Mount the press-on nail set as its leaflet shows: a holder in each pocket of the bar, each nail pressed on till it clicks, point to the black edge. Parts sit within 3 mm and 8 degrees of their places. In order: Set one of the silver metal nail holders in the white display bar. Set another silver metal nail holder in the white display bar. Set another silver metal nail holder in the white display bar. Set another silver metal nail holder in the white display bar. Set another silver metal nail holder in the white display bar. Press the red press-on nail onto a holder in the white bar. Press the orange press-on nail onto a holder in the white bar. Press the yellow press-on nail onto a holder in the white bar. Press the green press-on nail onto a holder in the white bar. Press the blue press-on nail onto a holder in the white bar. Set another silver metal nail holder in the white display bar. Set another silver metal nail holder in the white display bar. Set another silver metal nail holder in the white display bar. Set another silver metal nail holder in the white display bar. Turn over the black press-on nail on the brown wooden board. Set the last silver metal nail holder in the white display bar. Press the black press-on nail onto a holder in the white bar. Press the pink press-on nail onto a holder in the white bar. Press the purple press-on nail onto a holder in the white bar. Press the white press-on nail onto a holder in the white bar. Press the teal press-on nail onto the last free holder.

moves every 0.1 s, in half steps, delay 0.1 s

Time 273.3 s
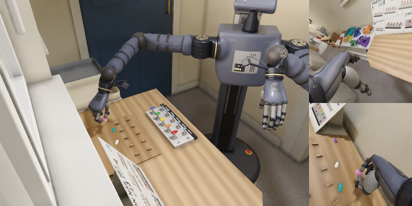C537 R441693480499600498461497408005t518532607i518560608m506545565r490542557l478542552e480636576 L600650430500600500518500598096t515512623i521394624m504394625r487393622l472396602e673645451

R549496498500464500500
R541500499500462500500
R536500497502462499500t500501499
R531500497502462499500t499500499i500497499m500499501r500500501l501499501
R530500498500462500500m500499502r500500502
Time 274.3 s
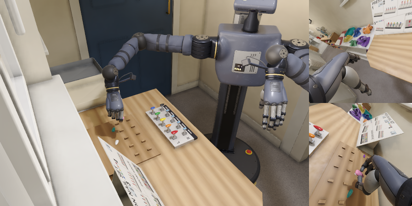C537 R459693479499600498531499405005t517531606i518559608m506544568r490542560l479540554e479637574 L600650430500600500518500598096t515512623i521394624m504394625r487393622l472396602e673645451

R528500499500462500500
R528500499500462500500
R527500501502462499500
R525498502502462499500
R524500500501462502500
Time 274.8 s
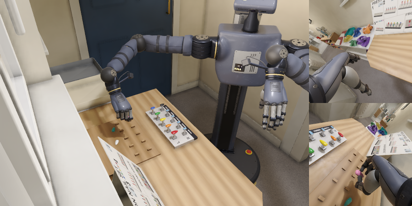C537 R467693478499600498563499423005t517531606i518559608m506544568r490542560l479540554e478637568 L600650430500600500518500598096t515512623i521394624m504394625r487393622l472396602e673645451

R526500500501462502500
R526500500502464499500
R528498499502464499500
R526498500500462500500
R527500501500462500500
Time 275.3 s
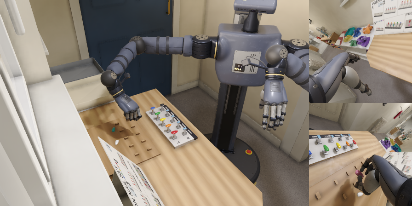C537 R474693478499600498587500450005t517531606i518559608m506544568r490542560l479540554e477637561 L600650430500600500518500598096t515512623i521394624m504394625r487393622l472396602e673645451

R527500501500462500500
R526500500502462499500
R525500498503464501500e499494468 Le499500498
R525500498501464502500
R528498499500462500500
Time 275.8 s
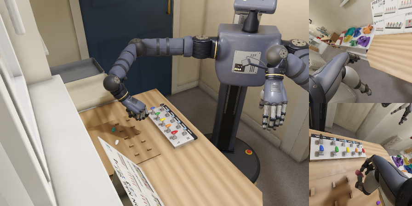C537 R481693478499600498599501484005t517531606i518559608m506544568r490542560l479540554e477636553 L600651430500600500518500598096t515512623i521394624m504394625r487393622l472396602e673645451

R529502501502462499500
R526500500500462500500
R526500500500462500500
R526500500503464501500
R528500499503464501500
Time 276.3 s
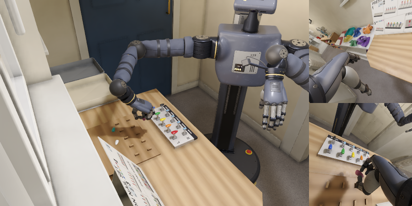C537 R488693478499600499598501520005t517531606i518559608m506544568r490542560l479540554e477636545 L600650430500600500518500598096t515512623i521394624m504394625r487393622l472396602e673645451

R528498499500462500500
R528500499500462500500
R526500500500462500500
R526500500502462499500
R528500499502464499500e507494471
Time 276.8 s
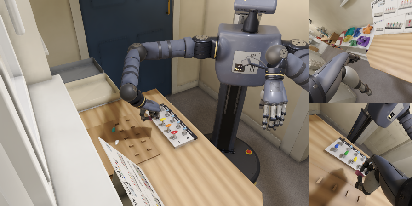C537 R496693477500600499584501554005t517531606i518559608m506544568r490542560l479540554e478636538 L600650430500600500518500598096t515512623i521394624m504394625r487393622l472396602e673645451

R528502499501464502500e508492473
R527500501501462502500e507494477
R527500501500462500500e507498475
R526498500500462500500
R526498500500462500500
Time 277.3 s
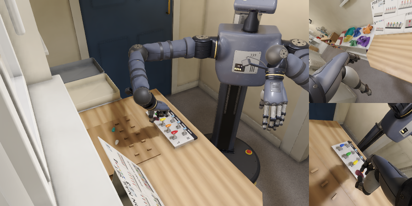C537 R503693477499600499560501580005t517531606i518559608m506544568r490542560l479540554e480635531 L600650430500600500518500598096t515512623i521394624m504394625r487393622l472396602e673645451

R527500501502464499500
R526500500502464499500
R526500500500462500500
R526500500500462500500
R527500501500462500500
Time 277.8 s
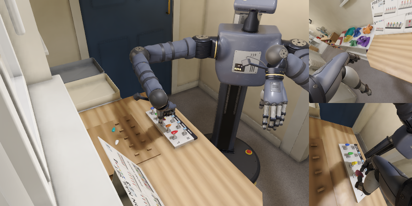C537 R510693477500600500528500596005t517531606i518559608m506544568r490542560l479540554e482635524 L600650430500600500518500598096t515512623i521394624m504394625r487393622l472396602e673645451

R527500501500462500500e510488478
R526500500500464500500e514476472
R525500498501464502500e513474475
R526498500500462500500e515474474
R528498499500462500500e517472473
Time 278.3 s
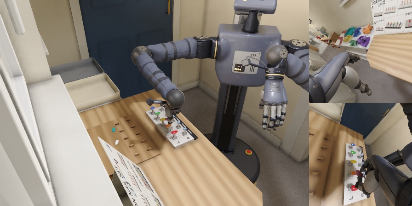C537 R518693476500600500492500600005t517531606i518559608m506544568r490542560l479540554e486630517 L600650430500600500518500598096t515512623i521394624m504394625r487393622l472396602e673644451

R528500499500464500500e518474472
R530500500502464499500e518482472
R535500500500462500500e518488472
R541506499500462500500
R548514499500464500500
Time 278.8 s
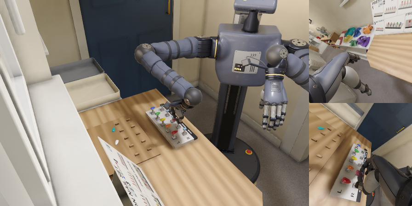C537 R527694476500600500457500590005t517531606i518559608m506544568r490542560l479540554e490625510 L600650430500600500518500598096t515512623i521394624m504394625r487393622l472396602e673645451

R548532499500470500500
R541546499500478500500
R524550500500488500500
R510542502
R503524501
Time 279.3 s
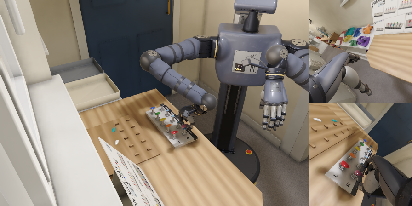C537 R536705476499600500442500581005t517531606i518559608m506544568r490542560l479540554e496630502 L600650430500600500518500598096t515512623i521394624m504394625r487393622l472396602e673645451

hold
R500500500
hold
hold
R498500501500504500500
R501500502500506500500e502492499
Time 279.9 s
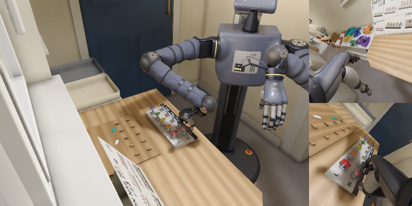C537 R536706476500600500443500582005t517531606i518559608m506544568r490542560l479540554e496631502 L600650430500600500518500598096t515512623i521394624m504394625r487393622l472396602e673645451

R501500502500508500500e502494499
R500500500500508500500
R500504500
R501508502
R501508502
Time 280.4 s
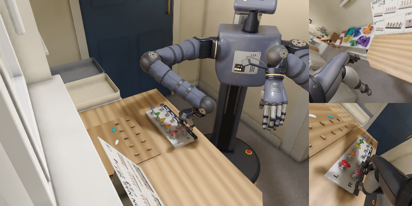C537 R536707476500600500447500585005t517531606i518559608m506544568r490542560l479540554e496631502 L600650430500600500518500598096t515512623i521394624m504394625r487393622l472396602e673645451

R501506502
R500506500
R500500500t501500500i501497498r500499501
hold
Rt500501500
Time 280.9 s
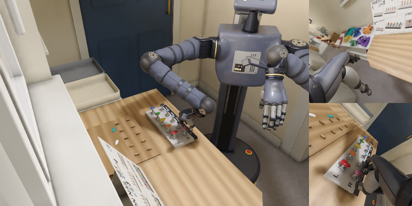C537 R536707476500600500447500585006t518531606i519559607m506544568r490541560l479540555e496631502 L600650430500600500518500598096t515512623i521394624m504394625r487393622l472396602e673645451

Rr500500499
hold
hold
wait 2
R500500500i500498499
R497498499i500499500
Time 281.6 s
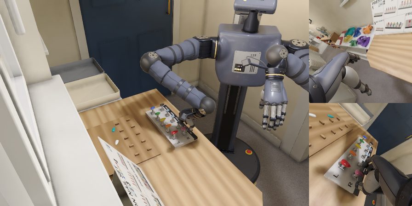C537 R536707476500600500447500585005t517531607i519559607m506544568r490541560l479540555e496631502 L600650430500600500518500598096t515512623i521394624m504394625r487393622l472396602e673645451

Rt500499500i500501500
R500500500t500497501i500502500
Rt500496500i500504500
Ri499505500m500500502r500500502l500500502
R500496500i499504500m500500504r500499504
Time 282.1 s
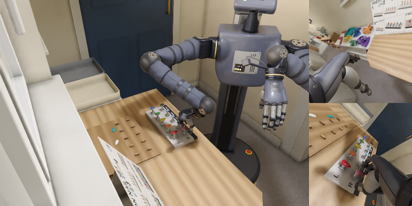C537 R535707476500600500447500585011t517528607i518563608m506544568r490541560l479540555e496631502 L600650430500600500518500598096t515512623i521394624m504394625r487393622l472396602e673645451

R500492500m500500505r500499505
R497482497r500499503l500500502
R490474493500504500500m500500502r500500502
R472470482500518500500l500500502
R452474471500536500500m500500501
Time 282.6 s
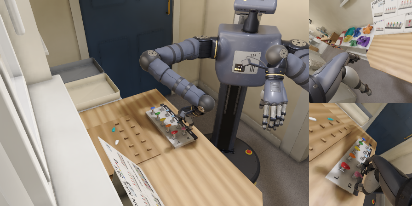C537 R532701474499600500452500588012t518527607i517566608m506544573r490540565l479540558e494629504 L600650430500600500518500598096t515512623i521394624m504394625r487393622l472396602e673645451

R446482467500556500500l500499501
R450490470500570500500e488502516
R458496475500574500500e487502519
R464496479500576500500e485504522
R467496480500576500500
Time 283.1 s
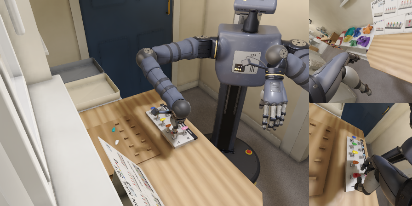C537 R520698466500600500514500599012t518527607i517566608m506544574r490540566l478539559e490630509 L600651430500600500518500598096t515512623i521394624m504394625r487393622l472396602e673645451

R464498479500576500500
R466500478498576501500
R466498478498576501500e482506530
R467498480498576501500e482502530
R467500480500576500500e482504534
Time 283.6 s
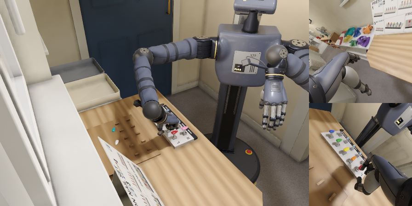C537 R510698460500600500577500564012t518527607i517566608m506544574r490540566l478539559e486632516 L600650430500600500518500598096t515512623i521394624m504394625r487393622l472396602e673645451

R466500478499576498500e482504539
R465498476497576499500e481504541
R466498478498576501500e481504546
R470498481498576501500e482498547
R470500481498576501500
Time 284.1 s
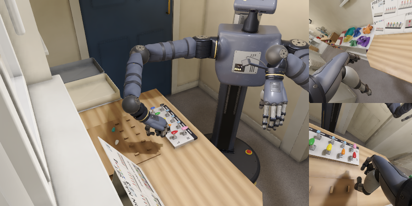C537 R500698454500600500600500495012t518527607i517566608m506544574r490540566l478539559e481633527 L600650430500600500518500598096t515512623i521394624m504394625r487393622l472396602e673645451

R469500479500576500500
R469500479500576500500
R469498479498576501500
R469498479498576501500
R467498480498576501500e495492537
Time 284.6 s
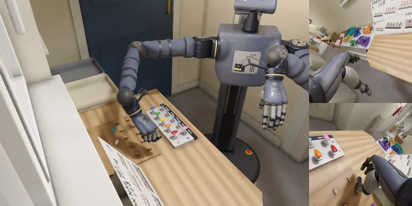C537 R491698449500600500571500430012t518527607i517566608m506544574r490540566l478539559e478633540 L600650430500600500518500598096t515512623i521394624m504394625r487393622l472396602e673645451

R469500479500576500500
R471500478500576500500
R469502479499574503500
R470500481499574503500
R470500481500574500500
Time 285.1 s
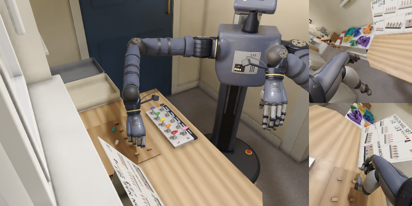C537 R482698443500600500507500400012t518527607i517566608m506544574r490540566l478539559e478631544 L600650430500600500518500598096t515512623i521394624m504394625r487393622l472396602e673645451

R470502481500572500500
R467504480501574502500
R464504479501578502500
R460502474501578502500
R454502470501576502500
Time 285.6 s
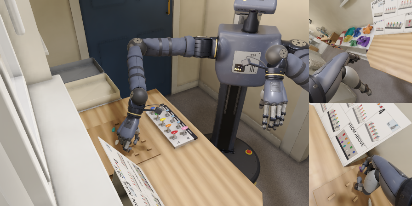C537 R473699437501600500440500420012t518527607i517566608m506544574r490540566l478539559e479629535 L600650430500600500518500598096t515512623i521394624m504394625r487393622l472396602e673645451

R445508463501566502500
R438514457501550502500
R451522467501528502500
R471528484501510502500
R488520497
